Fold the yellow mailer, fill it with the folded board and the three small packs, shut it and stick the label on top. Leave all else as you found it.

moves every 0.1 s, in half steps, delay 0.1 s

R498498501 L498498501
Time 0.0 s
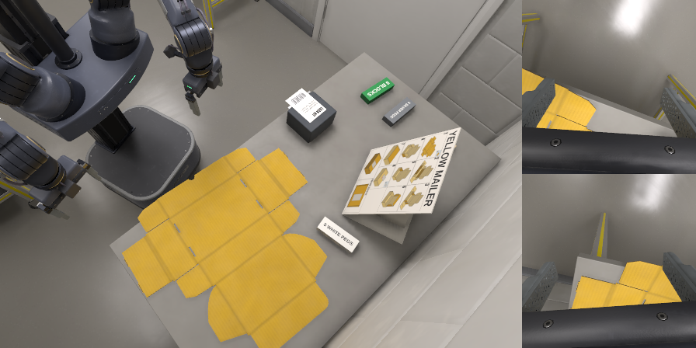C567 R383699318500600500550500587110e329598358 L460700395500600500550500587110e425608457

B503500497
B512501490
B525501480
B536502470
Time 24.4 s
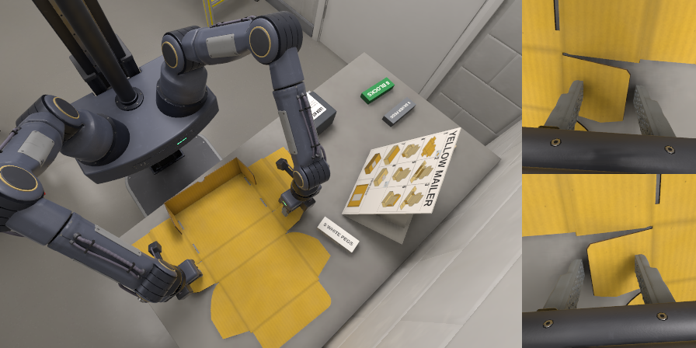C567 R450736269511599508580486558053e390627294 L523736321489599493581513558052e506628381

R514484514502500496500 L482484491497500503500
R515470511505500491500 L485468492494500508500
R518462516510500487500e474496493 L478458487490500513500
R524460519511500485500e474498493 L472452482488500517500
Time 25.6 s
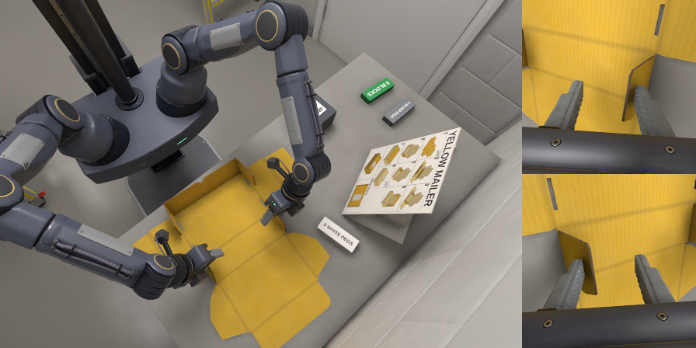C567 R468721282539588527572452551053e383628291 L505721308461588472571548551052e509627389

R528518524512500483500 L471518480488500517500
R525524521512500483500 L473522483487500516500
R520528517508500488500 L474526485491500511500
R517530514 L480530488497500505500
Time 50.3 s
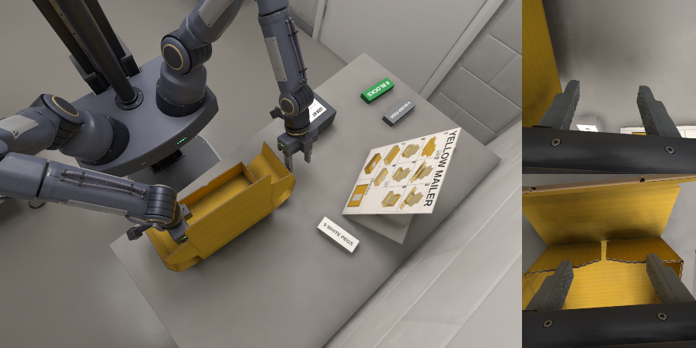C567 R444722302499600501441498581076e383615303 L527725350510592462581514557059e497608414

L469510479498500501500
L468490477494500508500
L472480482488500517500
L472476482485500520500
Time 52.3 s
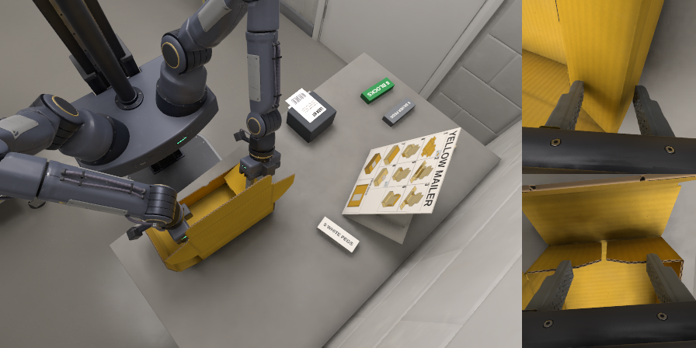C567 R445721302499600501442499581077e383615303 L497724329495587451577535554051e499610404

L499514498523500471500e398472408
L502518499521500469497e389484405
L504520499520500471500e392496411
L506522501513500478497
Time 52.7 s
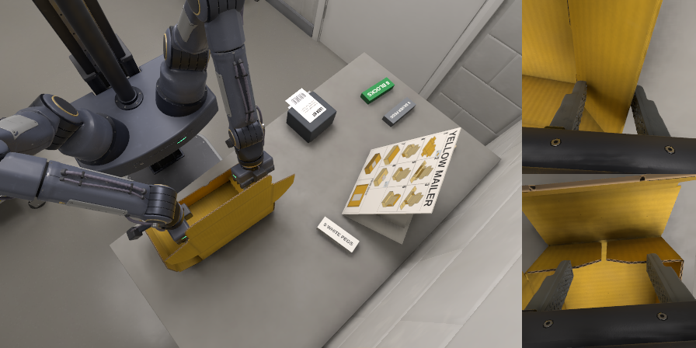C567 R445721302499600501442499581077e384615303 L496728329514592465582509557045e478604385

L507526505508498488500
L507530505506498492497
L505530503505500493500
L507526505500500497497
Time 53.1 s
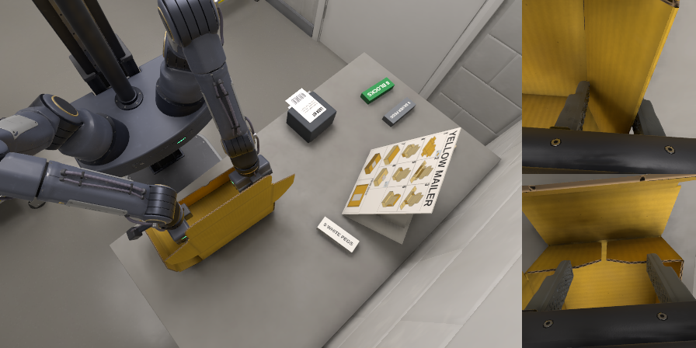C567 R445721302499600501442499581077e384615303 L498733329523593470582498558039e466607373

L509520508497500503500
L512516511496500508497
L511512509495500509500
L511514509497500505497
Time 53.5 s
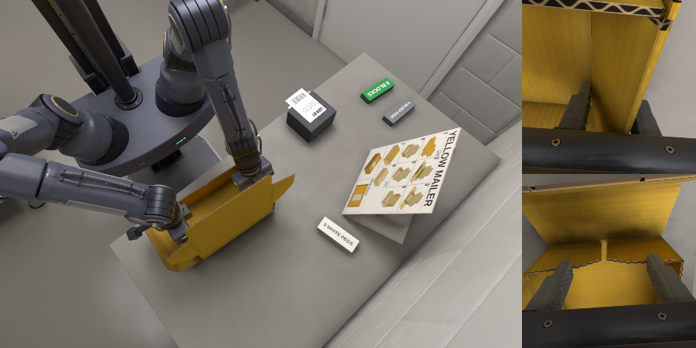C567 R445721302500600501442499581077e384615303 L499736330520593468582503558035e471609372

L509518508500500500500
L511522509500500497497
L509522508502502496500
L511522509502500496497
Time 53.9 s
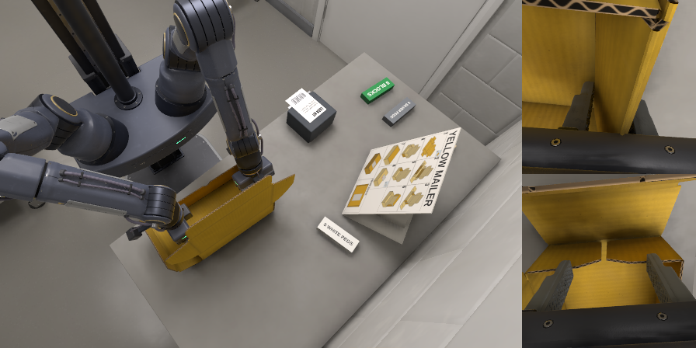C567 R445721302500600502442499581077e384615303 L499737330519593468581503558030e473609373

R494522499501500504505 L509520508501500494500
R496522498 L511518507501502494497
R496520498 L511518507501502494500
R497518497 L511516507501500492497
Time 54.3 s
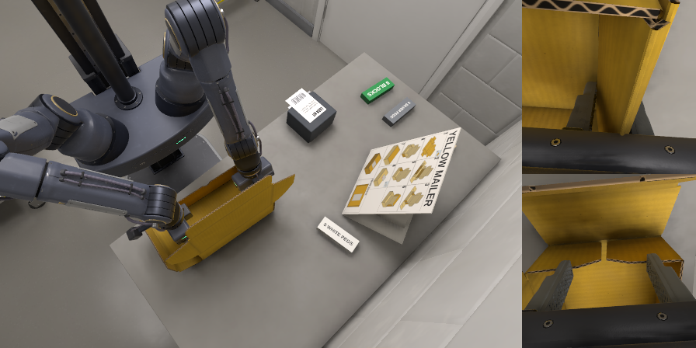C567 R444721302499600501442499581077e384615303 L499737330522593471582498558025e469610370

R499518498 L511514507499500493500
R500516497501502502500 L508512506499502496497
R500514497 L507512505499502496500
L507510505499502496497
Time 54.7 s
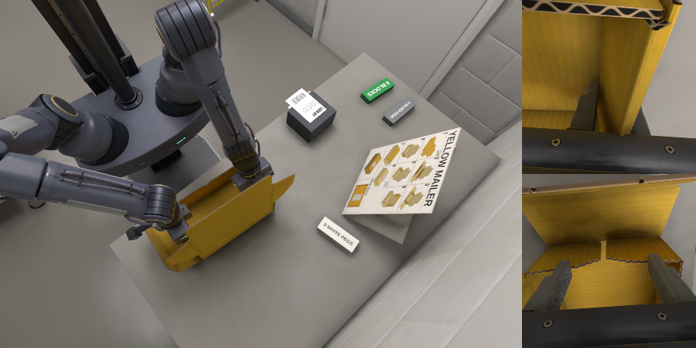C567 R444721302499600501442498581080e384615303 L500737331525593474581494558020e465610368

L507512505
L507518505
L507522505497502497500
L505528503
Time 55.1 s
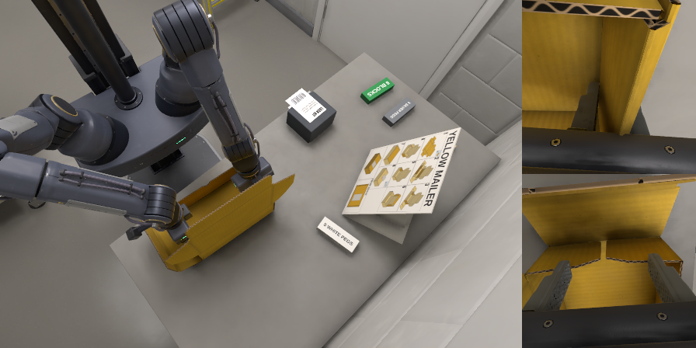C567 R444721302499600501442498581080e384615303 L500737331526593474581493558019e464610367

L505532503
L505536503
L505536503
hold
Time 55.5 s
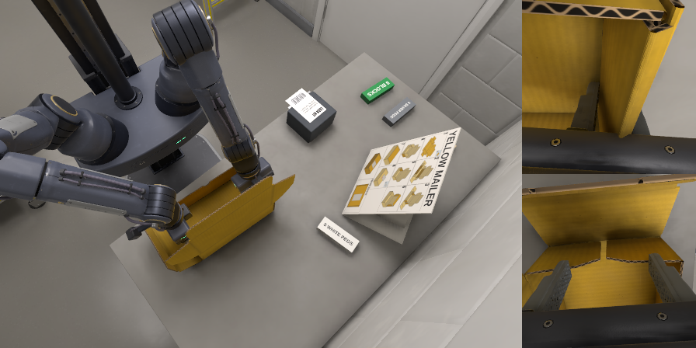C567 R444721301499600501442499581081e384615303 L500738331526593475581493558020e464611366

hold
L504532502
hold
L504526502
L503512500493502501500
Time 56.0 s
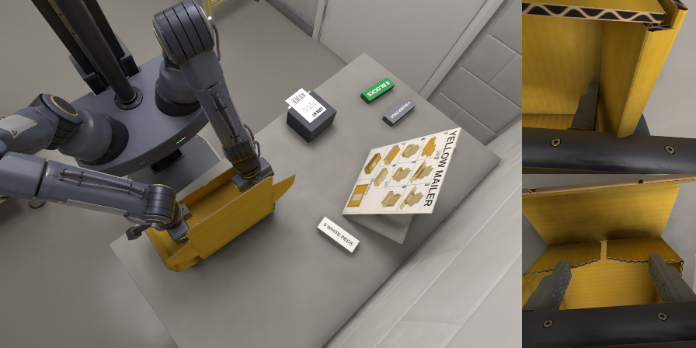C567 R444721301499600501442499581081e384615303 L500738331526593475581493558020e464611366

L503502500488502505500
L502498499488504505500
L502500499490504503497
hold
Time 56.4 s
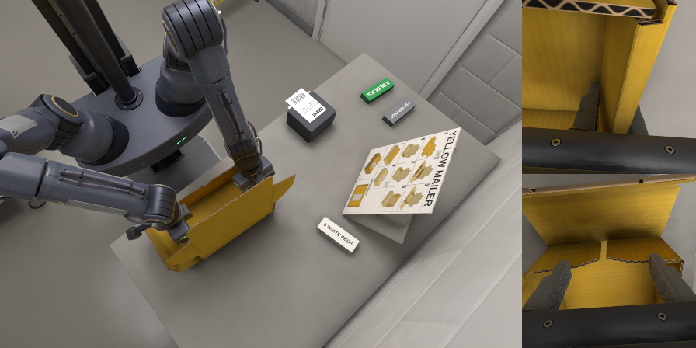C567 R444721301499600501442499581081e383615303 L500737331522593472581498558018e470610371

hold
L503504503497502500497
hold
R500500500500500500500 L500500500500500500497
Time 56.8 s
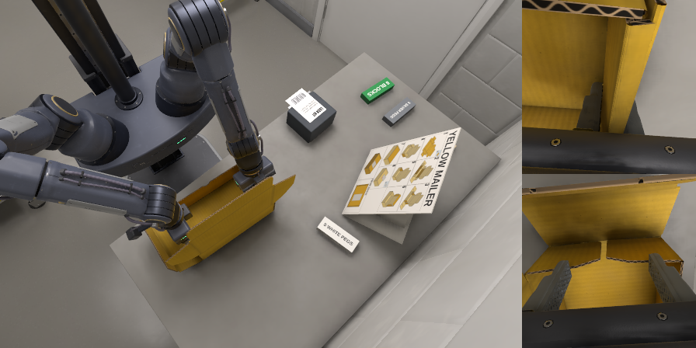C567 R444721301499600501442499581081e383614303 L500737331522593470582500558012e471610371

hold
L499500498499500498497
hold
hold
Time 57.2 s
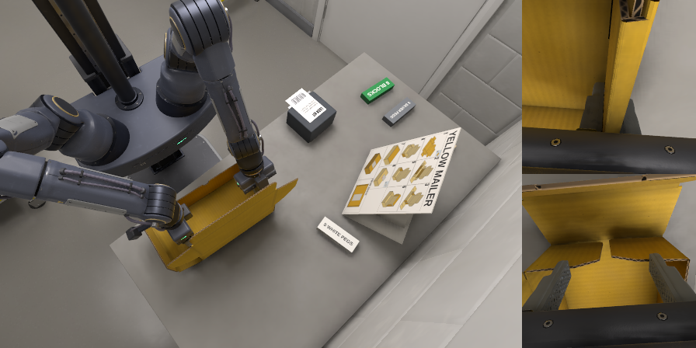C567 R445721301500600500442500581082e383614304 L500737331521593471581500558009e471609372

hold
hold
R498506504 L498504504499502496500
L499508506501502492500
R497508505 L501510507502502490500
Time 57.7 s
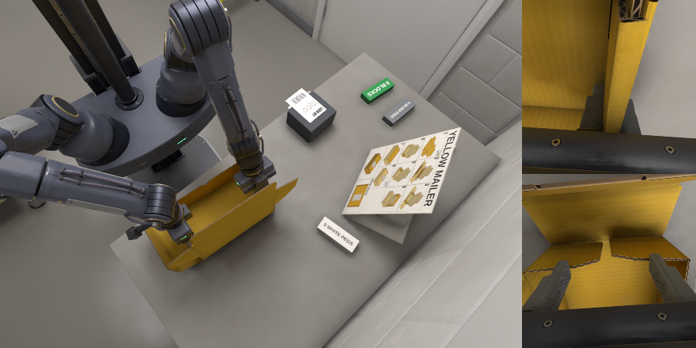C567 R445721301500600500442500581082e383614304 L500737331522593471582499557009e470609371

R495510504 L501514507504500489500
L502520506504500489500
L502526506504498489500
L502532506
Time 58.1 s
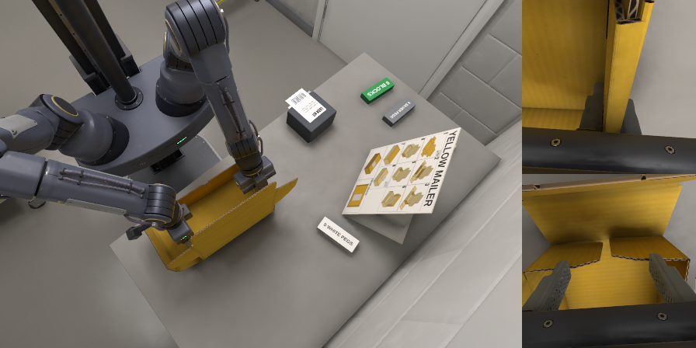C567 R445721301500600500442500581082e383614303 L500737331523593471583497556009e469610370

L501538507504498489508
L501540507
L501538507
R497510505
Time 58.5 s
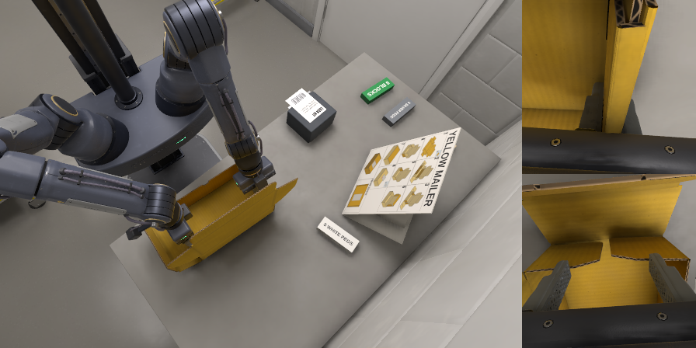C567 R445721301500600500442500581082e383614303 L501737331524593471582497557011e469610369

L499532506504498492508
hold
hold
L498520504496498498500
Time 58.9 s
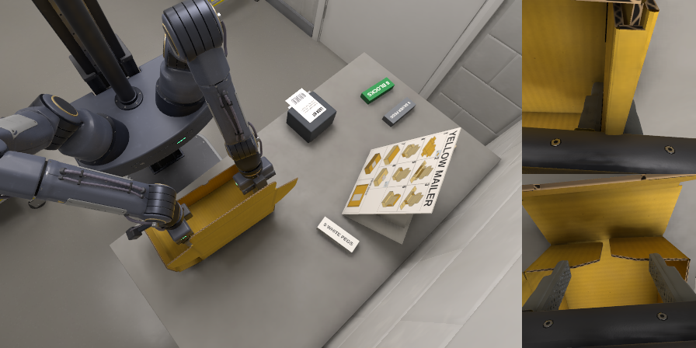C567 R445721301500600500442500581082e383614303 L500738331524593472583496556011e468611369

R495508504501500502497 L497510503491498505500
R492492506501504502500 L498508501491500502508
R488474507500514500500 L500508503
R482446507500536500500
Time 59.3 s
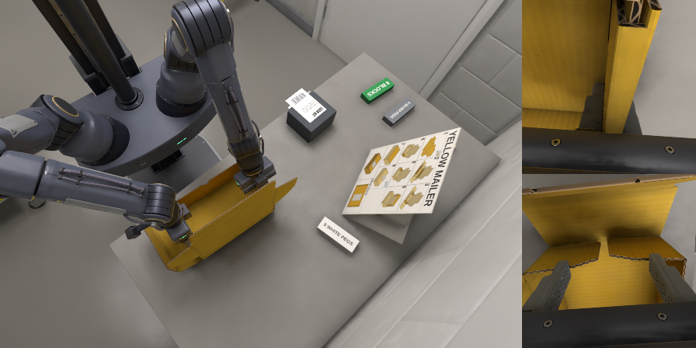C567 R444720302499600501444499583082e383614304 L500738331521593470582500558010e472610371

R477428504500558500500
R472430500499580498497
R468440493499598496500 L500508503496500498508
R462458480498600486497
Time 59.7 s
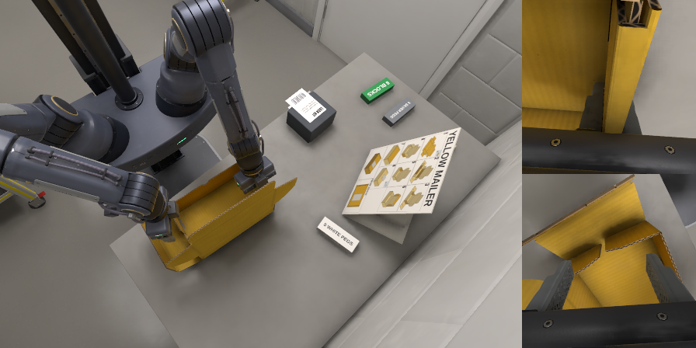C567 R439706302501600500489500599076e375605312 L500738331521593470582500557009e472610371

R456474463494600474500
R449492449489596465497
R447502437487592459500
R451510429491572464497
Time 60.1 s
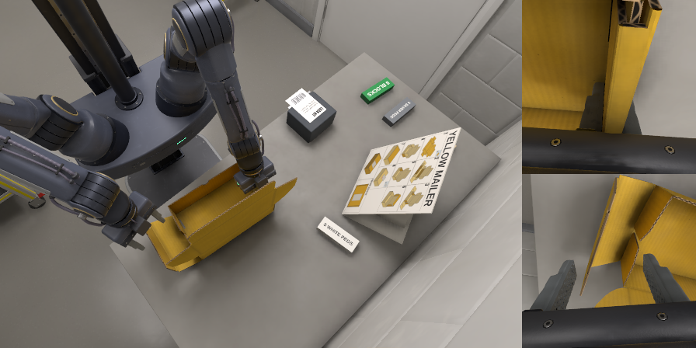C567 R429701292519597488560498580070e361599323 L500738331521593470582500558009e472610371

R461516426495550473500
R472516432499530483497
R486514455499510490500
R494508477501502494497
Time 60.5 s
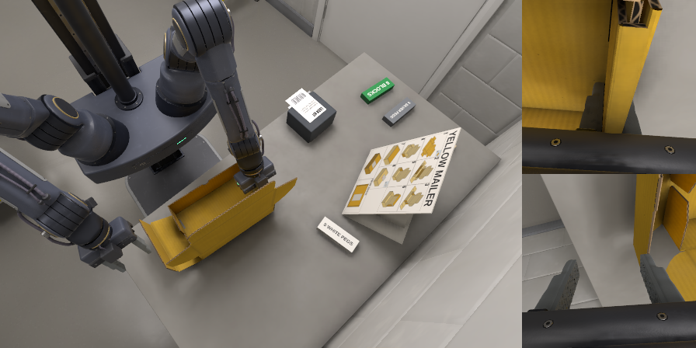C567 R421705277531592477581487557064e355598325 L500738331521593470582500558009e472610371

hold
hold
hold
hold
hold
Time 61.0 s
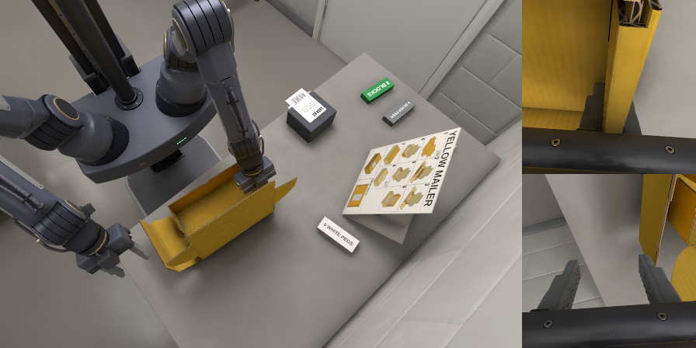C567 R421705276532592477581486557061e355599324 L500738331521593470582500558009e472610371

R501500504
hold
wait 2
R501520502
R501544502
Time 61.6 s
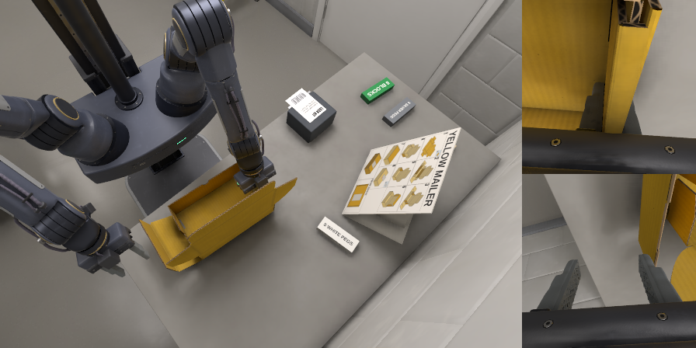C567 R421705276532592478581486557061e355599324 L500738331521593470582500558009e472610371

R503570500498500501500
R504586499
R503578500
R503556503
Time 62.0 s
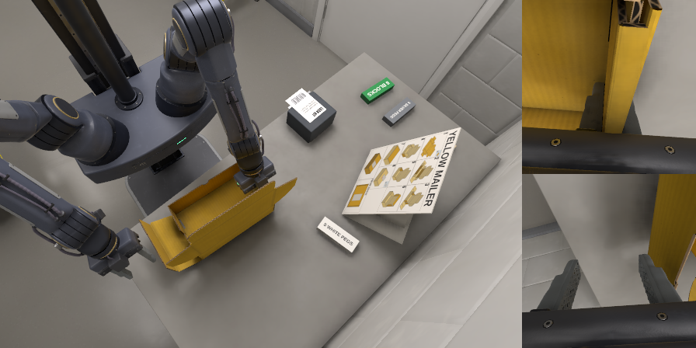C567 R422722275531592477581486557061e367604313 L500738331521593470582500558009e472610371

R516528513499500498500
R530508524500500497500
R533492524505500491500
R528480521510500484500
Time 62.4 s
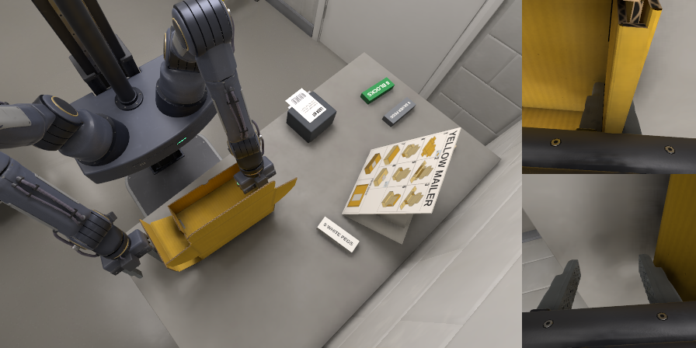C567 R426727278533592478581485557060e373605312 L500738331521593470582500558009e472610371

R528478521515500480500
R533482524515500480500
R535486526513500478500
R537488526513500478500
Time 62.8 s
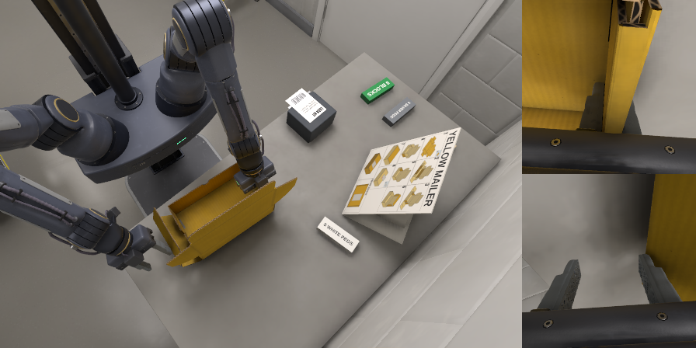C567 R431723282544589485578470554060e363608308 L500738331521593470582500558009e472610371

R537494526515500480500
R539494528513500481500
R541482531508500488500
R544472531503500495500
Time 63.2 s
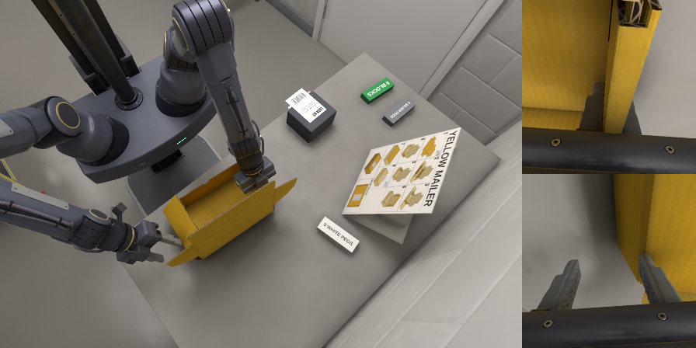C567 R439722287557582494573453550061e356614301 L500738331521593470582500558009e472610371

R541478531
R536496527500500500497
R532510526498500501500
R528518521495500507500
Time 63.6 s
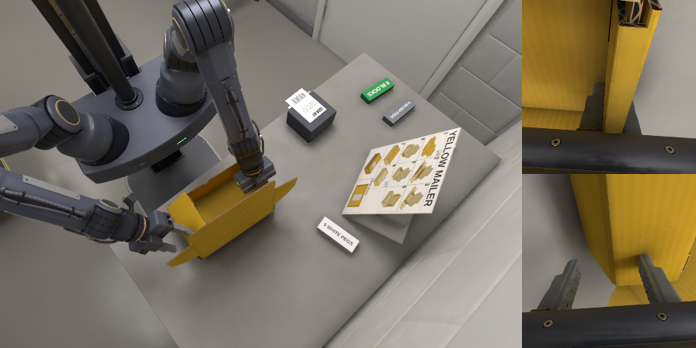C567 R448718293559581495572451550061e363611304 L500738331521593470582500558009e472610371

R521522516492498512500
R515524511489500515497
R506522508485500520500
R502516506482500528497
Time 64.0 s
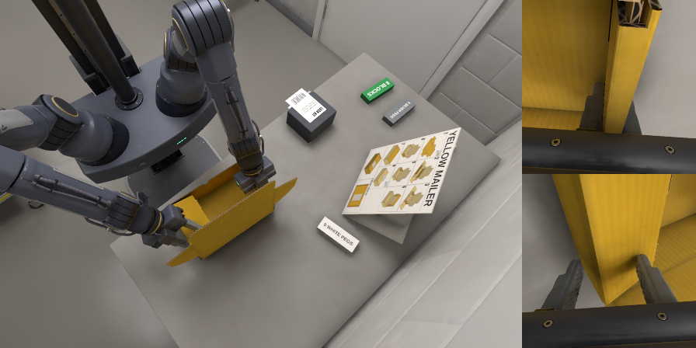C567 R452723296553584491575459552055e379608309 L500738331521593470582500558009e472610371

R501512504479500531500
R501516502476500533497
R497522500475500536500e606510605
R496524498479500528497e581518576
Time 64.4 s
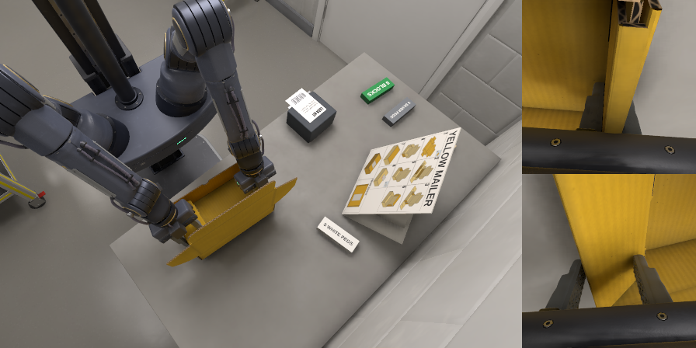C567 R453726297534591478581483557050e400604329 L500738331521593470582500558009e472610371

R493524495487500516500e555520540
R492528496493500511497
R494530499495500507500
R492528496498500504497
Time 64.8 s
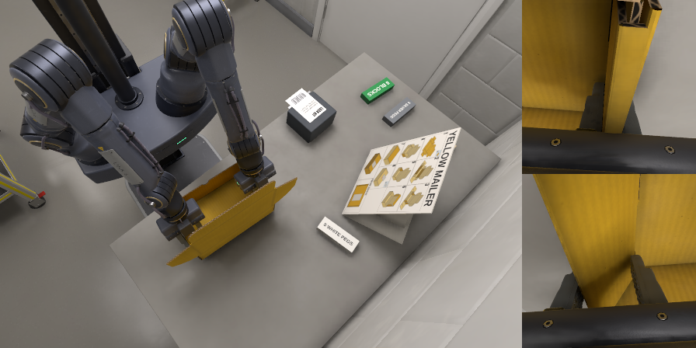C567 R452731296521593469582501558044e413608340 L500738331521593470582500558009e472610371

R489520496502500499500
R486516493503500495497
R486512493506500492500
R488512495505502493497
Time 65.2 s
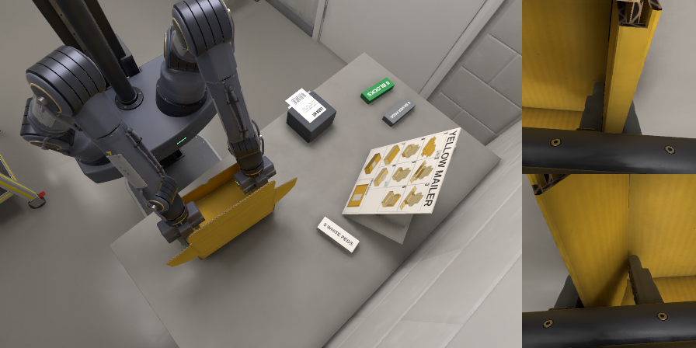C567 R451736295521593469582501558039e416611339 L500738331521593470582500558009e472610371

R488516495
R488520495498500501497
R488524495497498503500
R489522493495498504497
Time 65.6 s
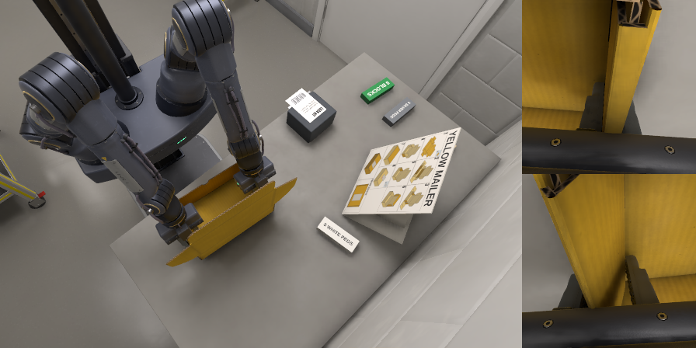C567 R451736295523593471582497557034e415611335 L500738331521593470582500558009e472610371

R489522493495500504500
R489518493494500502497
R489516493494498502500
R491512495496498501497
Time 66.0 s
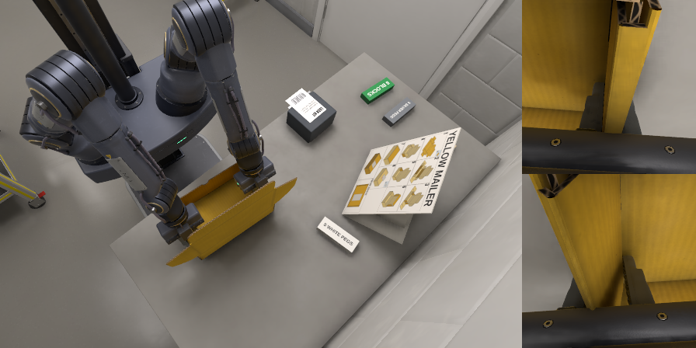C567 R450737295519593469582502557028e417611338 L500738331521593470582500557009e472610371

R492510494
R492508494499500496497
R493506495
R492506494498500494497
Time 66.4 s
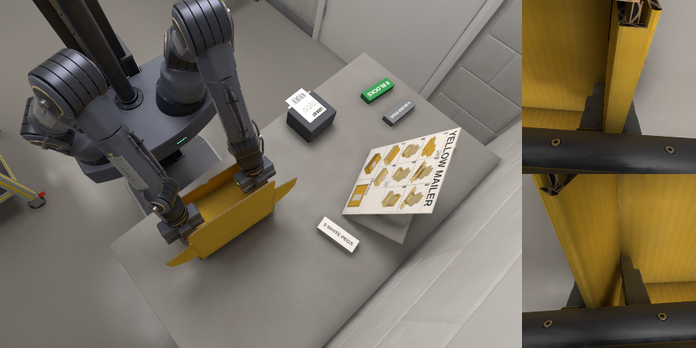C567 R450737295518593469582503557023e417611338 L500738331521593470582500557009e472610371

hold
R492508494497498500500
R491510495494498502497
R491512495494500505500
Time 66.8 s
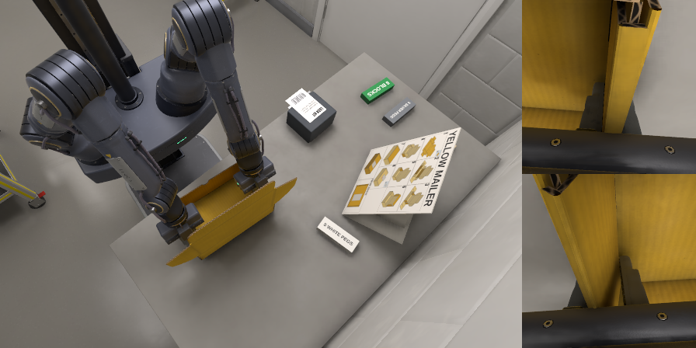C567 R450737295519593469582502557021e417611338 L500738331521593470582500557009e472610371

R491516495492500506500
R493520495
R493526495495500504500
R495532497
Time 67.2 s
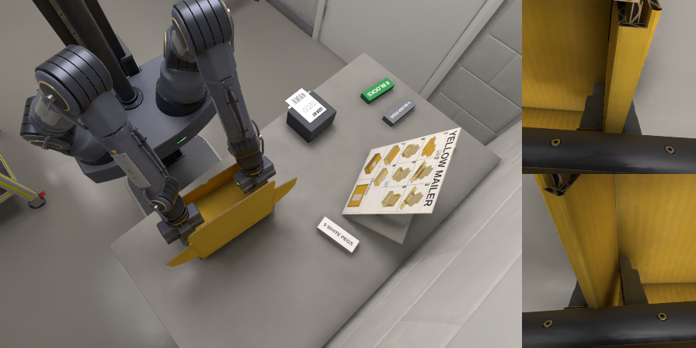C567 R449737295516593467582507557021e419612341 L500738331521593470582500557009e472610371

R495536497
R496536498496498498500
R497534497
hold
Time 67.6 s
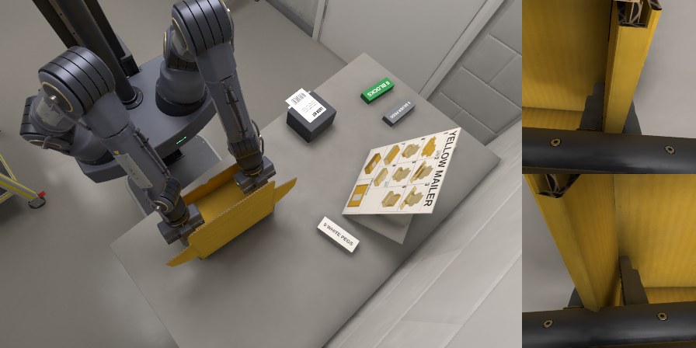C567 R449738294514593467582508556021e420613341 L500738331521593470582500557009e472610371

hold
R499516498498498494500
R499502498499498490500
R502496499500496487500
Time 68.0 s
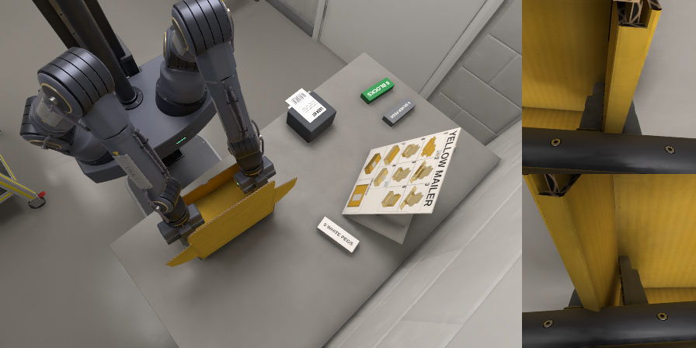C567 R449738295514594468582507556020e419613340 L500738331521593470582500557009e472610371

R502496499501496489497
R499500498499498493500
L501510504
R497502500
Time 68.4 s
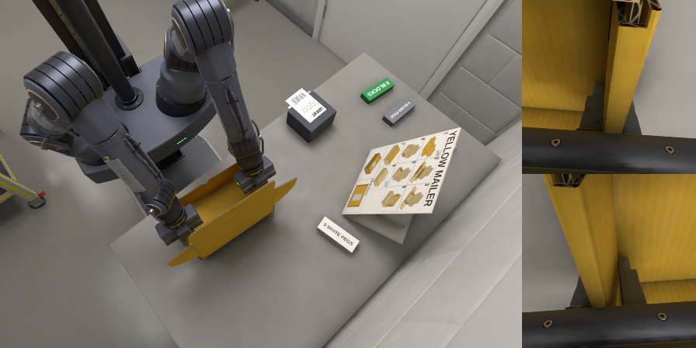C567 R450737294520593470582501557019e416611337 L500738331521593470582500557009e472610371

R497502500499498498497
hold
R498502501499500498497
hold
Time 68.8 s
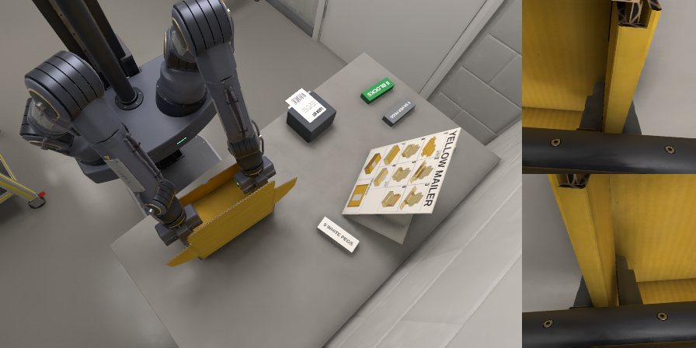C567 R450737294521593469582501557014e416611337 L500738331521593470582500557009e472610371

R498502501499498498497
hold
R500502503
R498498501500500500500 L498498501500500500500
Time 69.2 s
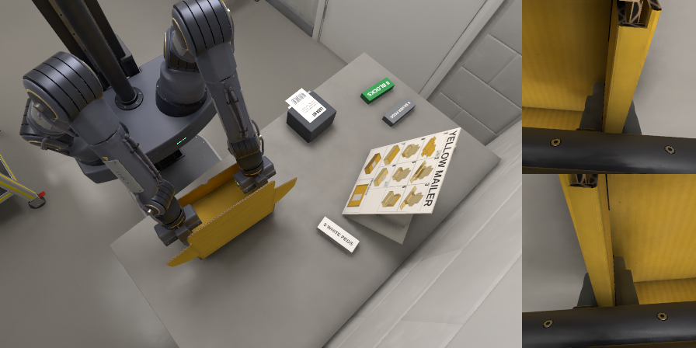C567 R449737294521593470582500557009e416611337 L500738331521593470582500557009e472610371

hold
L500500500
R500500503
hold
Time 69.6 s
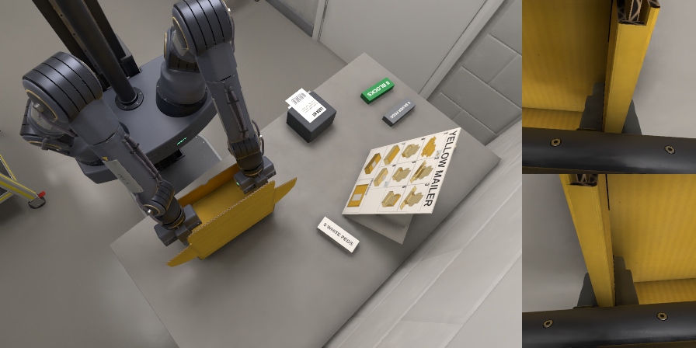C567 R449737294521593470582500557009e416611337 L500738331520593470582500557009e472610372

hold
R498506501497500503500
R498508501494500505500
R497512500492500506500
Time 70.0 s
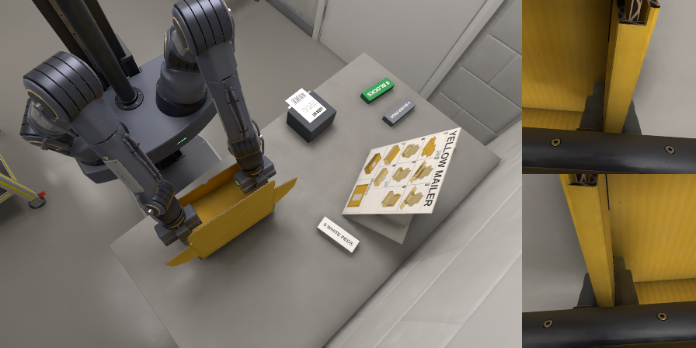C567 R449737294520593469582501557010e416611337 L500738331520593471582500557009e472610372

R497516500492502509500
R497520500494502508496
R497528500494502508508
R497534500
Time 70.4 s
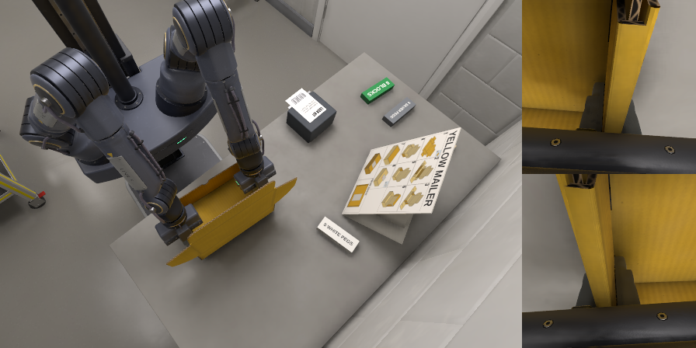C567 R449737294519593468582504558011e418612339 L500738331520593471582500557009e472610371

R497538500
R497538500492502509508
hold
R497532500493502504508
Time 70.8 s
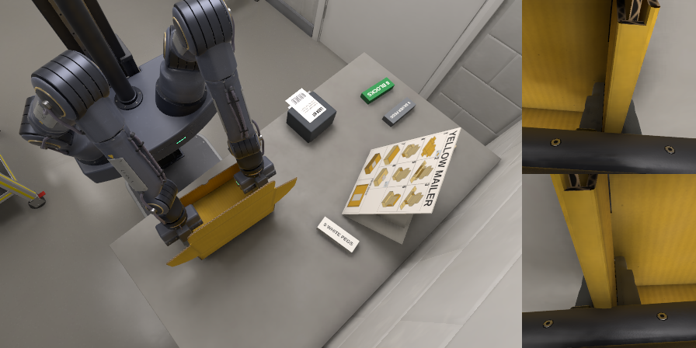C567 R449738294518593468581504558012e418612338 L500738331520593471582500557009e472610371

hold
hold
R497532500491502505508
hold
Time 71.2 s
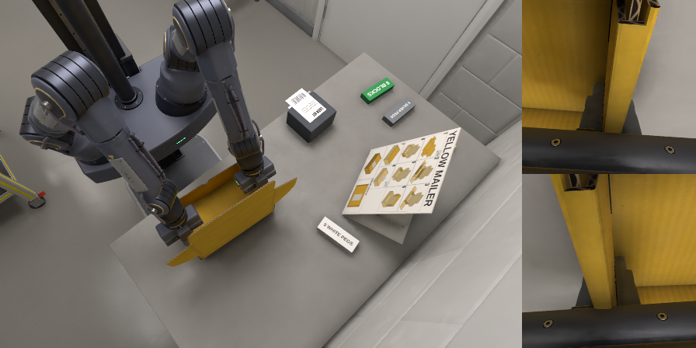C567 R449738294518593468581504558012e418612338 L500738331520593471582500557009e472610371

hold
R500512500497502497519 L504498499497500497521
R503496503501502492500 L507496496496500495500
R503494500498502491500
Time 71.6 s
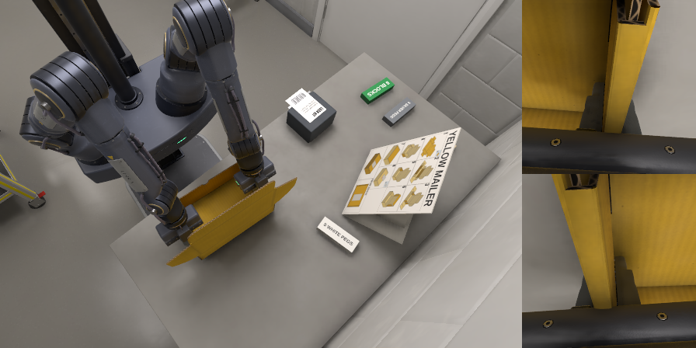C567 R449738294518594470582503558011e417612336 L500738331520593471582500557009e472610371

L506496501
R498498501
R498496501 L498496501
R496480501 L497482503
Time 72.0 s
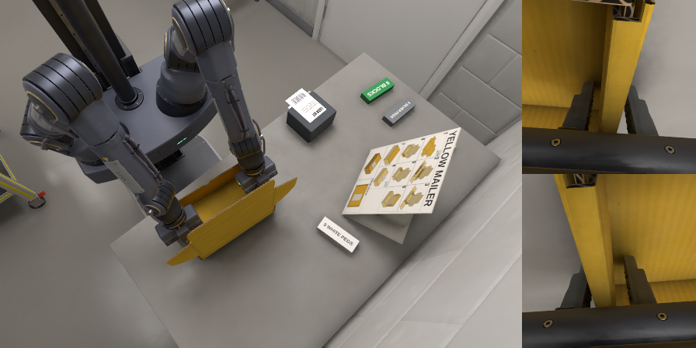C567 R450737295521593470582500557031e416611336 L501737330522593469582500557030e472610372

R495458504 L495460504
R494426505 L494430508
R487400503500496500514 L493406514500504500514
R469396494501490502500 L487404532504514502500
